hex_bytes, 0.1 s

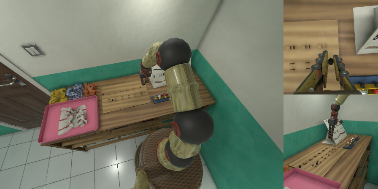R 21 807 625, -4 99 16, 97 0 24, 14. Base. Camera 933, 0 85 52, 100 0 0

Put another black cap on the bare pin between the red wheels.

79787B7E87F974A80BEC7800800800
